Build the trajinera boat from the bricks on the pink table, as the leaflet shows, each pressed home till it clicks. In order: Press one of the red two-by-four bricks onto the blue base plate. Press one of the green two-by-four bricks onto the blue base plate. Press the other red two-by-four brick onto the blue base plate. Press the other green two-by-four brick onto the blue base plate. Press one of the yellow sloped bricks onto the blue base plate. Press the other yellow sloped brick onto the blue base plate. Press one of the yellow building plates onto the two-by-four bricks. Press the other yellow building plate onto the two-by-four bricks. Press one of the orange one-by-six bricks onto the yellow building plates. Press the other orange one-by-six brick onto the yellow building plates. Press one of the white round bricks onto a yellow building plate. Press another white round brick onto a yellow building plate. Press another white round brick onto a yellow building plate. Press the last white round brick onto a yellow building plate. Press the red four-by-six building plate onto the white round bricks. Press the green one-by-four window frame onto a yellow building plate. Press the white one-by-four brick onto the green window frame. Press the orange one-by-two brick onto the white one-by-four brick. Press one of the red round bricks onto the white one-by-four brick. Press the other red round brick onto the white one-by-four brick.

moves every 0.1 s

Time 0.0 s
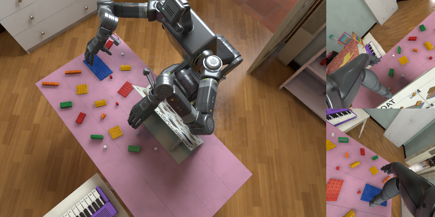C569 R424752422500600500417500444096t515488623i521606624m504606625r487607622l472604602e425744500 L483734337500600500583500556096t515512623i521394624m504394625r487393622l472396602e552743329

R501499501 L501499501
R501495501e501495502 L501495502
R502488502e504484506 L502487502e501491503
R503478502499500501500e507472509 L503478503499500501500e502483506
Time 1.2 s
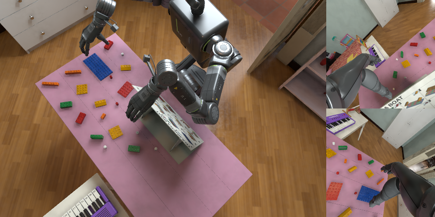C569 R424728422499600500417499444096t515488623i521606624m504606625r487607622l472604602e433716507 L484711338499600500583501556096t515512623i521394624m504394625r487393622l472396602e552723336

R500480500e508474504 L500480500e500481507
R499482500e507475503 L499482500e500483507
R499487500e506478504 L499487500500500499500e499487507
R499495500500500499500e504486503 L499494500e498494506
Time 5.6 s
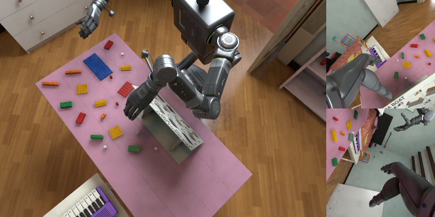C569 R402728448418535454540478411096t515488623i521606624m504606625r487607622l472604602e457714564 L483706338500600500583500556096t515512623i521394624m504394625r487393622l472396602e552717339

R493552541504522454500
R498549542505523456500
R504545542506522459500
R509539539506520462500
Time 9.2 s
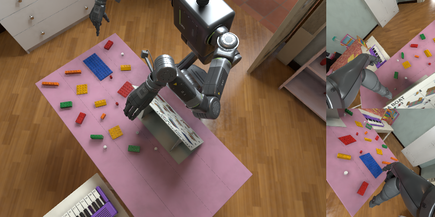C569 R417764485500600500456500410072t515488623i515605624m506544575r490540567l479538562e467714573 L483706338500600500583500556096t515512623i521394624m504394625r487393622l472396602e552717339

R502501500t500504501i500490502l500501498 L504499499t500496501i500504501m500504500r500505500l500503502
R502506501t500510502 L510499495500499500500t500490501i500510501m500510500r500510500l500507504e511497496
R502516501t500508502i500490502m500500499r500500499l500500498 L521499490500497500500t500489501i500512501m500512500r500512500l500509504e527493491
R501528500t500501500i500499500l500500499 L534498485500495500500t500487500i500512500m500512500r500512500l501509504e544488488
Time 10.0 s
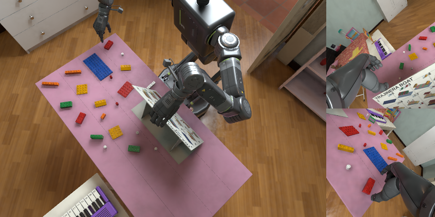C569 R418785485500600500457500410051t515501625i515592626m506544574r490540566l479539559e466716572 L508706328500600500576500565050t515486624i521421626m504420625r488420622l473418609e581710334

R501525500t500496499i500506499m500500501r500500501 L556499489500493500500t500490500i500512500m500512500r500512500l500512500
R501517501 L554499492500493500500t500491500i500508500m500511500r500507500l500505500
R501510500 L550499495500493500500t500496500i500506500m500505500r500505500l500505500
R500505500 L542499498500494499500t500497500m500503500r500503500l500504500
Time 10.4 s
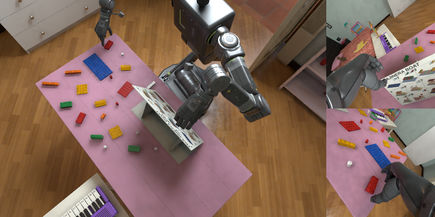C569 R418791485500600500457500410056t515498625i515595626m506544574r490540566l479539559e464717571 L529706325499600500569501572030t515476625i521431626m504432625r488430622l472427609e601710337

L532499500500496499500t500499500
L521499500500497500500t500494499i500504499m500503499
L512499500501498500500t500499500i500501500m500501500
L506499500t500499500
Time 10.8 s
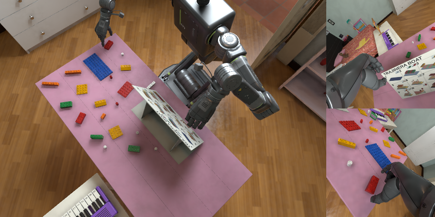C569 R418792485500600500456500410056t515498625i515596626m506544574r490540566l479539559e464717570 L536705325500600500566500575025t515473624i521434625m504433625r488432622l472430609e610710340

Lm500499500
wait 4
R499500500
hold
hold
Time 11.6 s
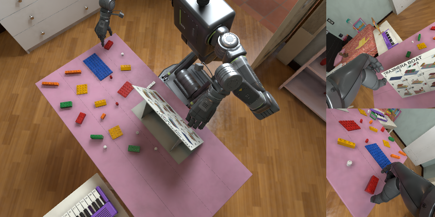C569 R418792485500600500456500410056t515498625i515596626m506544574r490540566l479539559e464717570 L537705325500600501566500575026t515474624i521433626m504433625r488432622l472430609e610710340

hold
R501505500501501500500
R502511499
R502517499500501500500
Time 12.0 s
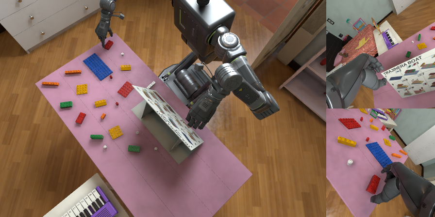C569 R418795485500600501456501410057t515498625i515596626m506544574r490540566l479539559e463717570 L537705325500600500566500575026t515474624i521433626m504433625r488432622l472430609e610710340

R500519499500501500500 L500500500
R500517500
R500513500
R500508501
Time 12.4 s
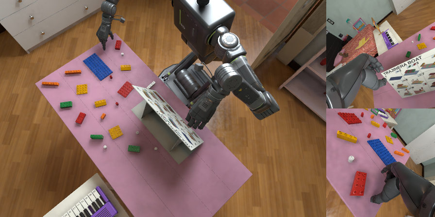C569 R418801485500600501455501411057t515498625i515596626m506544574r490540566l479539559e462719568 L537706325500600501566500575026t515474624i521433626m504433625r488432622l472430609e610710340

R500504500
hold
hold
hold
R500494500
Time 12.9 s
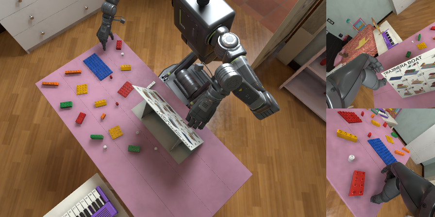C569 R418802485500600501455501411057t515498625i515596626m506544574r490540566l479539559e461719568 L537706325500600501566500575026t515474624i521433626m504433625r488432622l472430609e610710340

R500487500499500500500
R500477500
R500471501
R500474500
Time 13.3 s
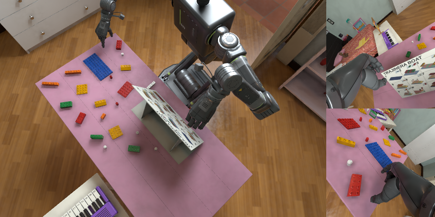C569 R418793485500600500455500411057t515498625i515596626m506544574r490540566l479539559e463718570 L537706325500600501566500575026t515474624i521433626m504433625r488432622l472430609e610710340

R501483500
R500494499
R500502500
R500505500
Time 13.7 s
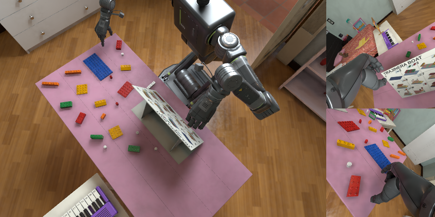C569 R418791485500600500455500411057t515498625i515596626m506544574r490540566l479539559e464717571 L537706325500600501566500575026t515474624i521433626m504433625r488432622l472430609e610710340

R500503500
R500501500
hold
hold
R503495500500498500500
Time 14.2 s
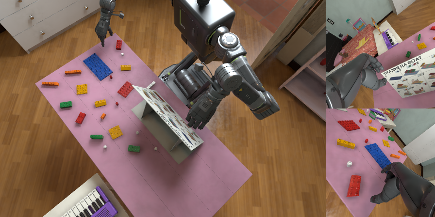C569 R418792485500600500455500411057t515498625i515596626m506544574r490540566l479539559e464717570 L537706325500600501566500575026t515474624i521433626m504433625r488432622l472430609e610710340

R508491500500495500500
R517489499500488500500
R526492499500481500500
R531495500500478500500
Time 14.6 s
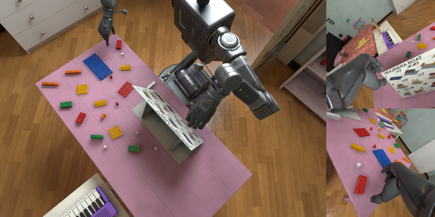C569 R426788485500600500473500404057t515498625i515596626m506544574r490540566l479539559e466716572 L537706325500600501566500575026t515474624i521433626m504433625r488432622l472430609e610710340

R531498502500478500500
R525502502500482499500
R518506502500487499500
R510508501500493499500
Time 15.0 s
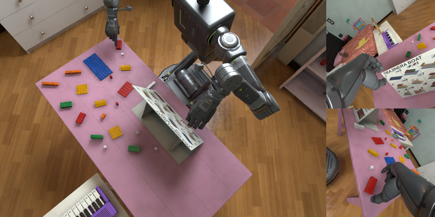C569 R435790485500600500495500400057t515498625i515596626m506544574r490540566l479539559e468716574 L537706325500600501566500575026t515474624i521433626m504433625r488432622l472430609e610710340

R504509501
R500506500
R500503500
hold
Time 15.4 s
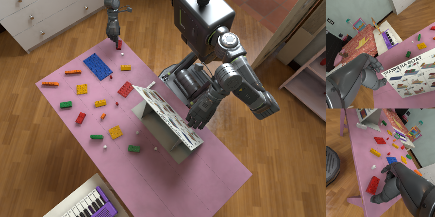C569 R435792485500600500496500400057t515498625i515596626m506544574r490540566l479539559e467716573 L537706325500600501566500575026t515474624i521433626m504433625r488432622l472430609e610710340

hold
hold
R499505500
R498511500500499501500
R498517499
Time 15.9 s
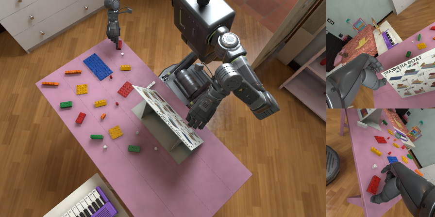C569 R435795485500600500496500400057t515498625i515596626m506544574r490540566l479539559e467717573 L537705325500600500566500575026t515474624i521433626m504433625r488432622l472430609e610710340

R499519499
R500517500
R500513500
R500507500
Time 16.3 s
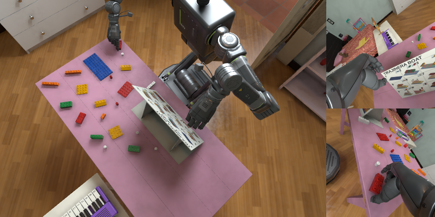C569 R435801485500600500497500400057t515498625i515596626m506544574r490540566l479539559e465718571 L537706325500600500566500575026t515474624i521433626m504433625r488432622l472430609e610710340

R500503500
hold
R500500500
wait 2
Rt500505500i500496500
hold
Ri500496500
Rt500504500i500496500
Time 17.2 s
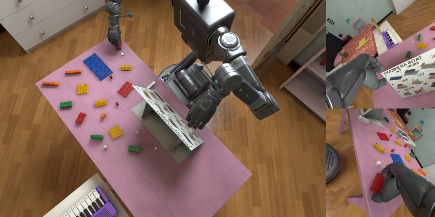C569 R435802485500600500497500400047t515504625i515589626m506544574r490540566l479539559e464719571 L537706325500600501566500575026t515474624i521433626m504433625r488432622l472430609e610710340

Rt500504500i500496500
Rt500504500i500496500
Rt500504500i500496500
Rt500504500i500496500
Rt500504500i500496500
Rt500499500i500501500
Rt500511499i501489499m500500499r500500499l500500499
Rt501524497i502476497m500500497r500500497l500500497
Rt502533494i503467494
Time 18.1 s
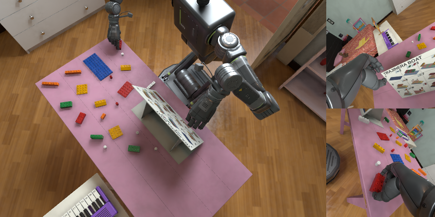C569 R435802485500600500497500400038t515510624i515583625m506544572r490540564l479539558e464719571 L537706325500600501566500575026t515474624i521433626m504433625r488432622l472430609e610710340

Rm500500497r500500497l501500497
R500496500t502535492i503466492m500500497r500500497l501501498
R500491500m500500497l501501498
R500482500m500500497r500500497l500500498
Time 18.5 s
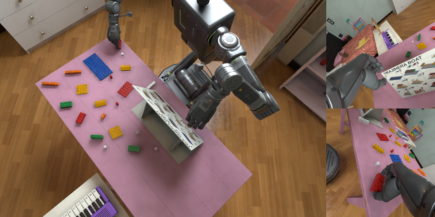C569 R435800485500600500497500400037t515511624i515583625m506544568r490540561l479540555e465718571 L537706325500600501566500575026t515474624i521433626m504433625r488432622l472430609e610710340

R500473500
R500474500m500500497r500501497l500500498
R500485500
Rm500500497r500501498l500501498
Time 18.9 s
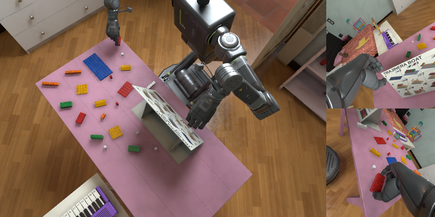C569 R435792485499600500496500400037t515511624i515583625m506544565r490541558l479540553e467716573 L537705325500600500566500575026t515474624i521433626m504433625r488432622l472430609e610710340

hold
hold
Rm500501499r500501499l500501499
R500498500
R498493499500501500500
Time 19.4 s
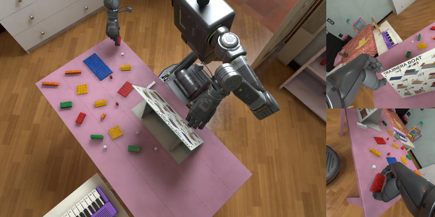C569 R435792485500600500496500400038t515511624i515583625m506545563r490542556l478541551e467716573 L537706325500600500566500575026t515474624i521433626m504433625r488432622l472430609e610710340

R494488496500503500500r499502499
R483485489500508500500
R472485480500514500500
R464489474500518500500
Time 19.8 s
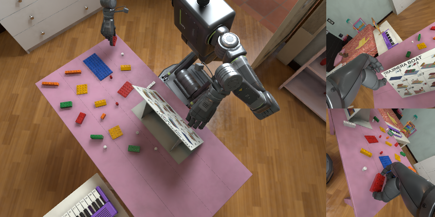C569 R427786480500600500483500401038t515511624i515583625m506545563r490543556l478542551e464717571 L537705325500600500566500575026t515474624i521433626m504433625r488432622l472430609e610710340

R460493470500521500500e474504475
R458498468500522500500e472504470
R458499467500523501500e472504467
R460502466500524501500e474507465
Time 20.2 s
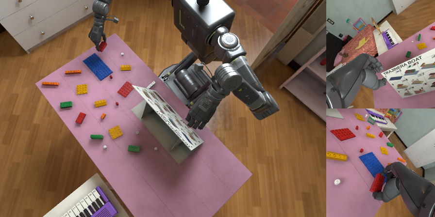C569 R411786467500600500454501411038t515511624i515583625m506545563r490543556l478542551e454719559 L537706325500600500566500575026t515474624i521433626m504433625r488432622l472430609e610711340

R461505466500524501500e475507462
R465510468499523501500e478508462
R471515472500521501500
R481519480500515501500 L501499501
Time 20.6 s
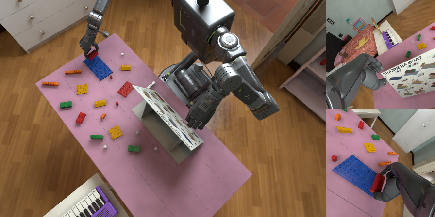C569 R397790455500600500430500429038t515511624i515583625m506545563r490543556l478542551e445722544 L537706325500600501566500575026t515474624i521433626m504433625r488432622l472430609e610711340

R489521489500509501500
R496518496
R499512500
R500507501
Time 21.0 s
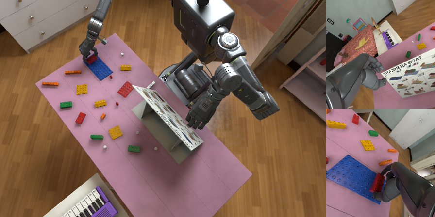C569 R395797453500600500426500432038t515511624i515583625m506545563r490543556l478542551e443726539 L537706325500600501566500575026t515474624i521433626m504433625r488432622l472430609e610711340

hold
hold
hold
R503500501
R504501501501501499500
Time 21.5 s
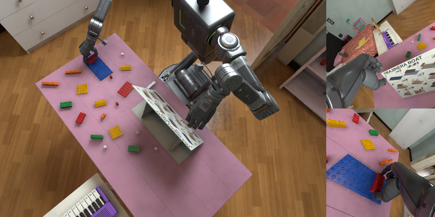C569 R396797452500600500426500432038t515511624i515583625m506545563r490543556l478542551e443726539 L537706325500600501566500575026t515474624i521433626m504433625r488432622l472430609e610711340

R504503501
R502503501
R501503501
R500502501
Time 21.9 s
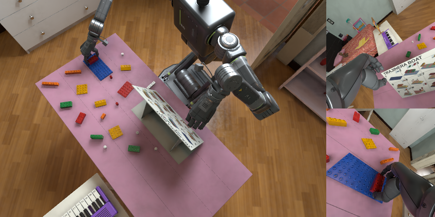C569 R396799453501600501426501433038t515511624i515583625m506545563r490543556l478542551e443727539 L537706325500600501566500575026t515474624i521433626m504433625r488432622l472430609e610711340

R500502500
R500502500t504534492
hold
R501501501
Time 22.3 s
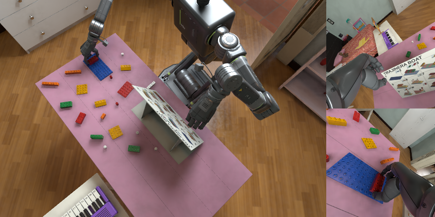C569 R396799453500600501426501433038t516511624i514583625m506545563r490543556l478542551e443727538 L537706325500600501566500575026t515474624i521433626m504433625r488432622l472430609e610711340

hold
hold
R499501501
R498501500500499499500t501534493
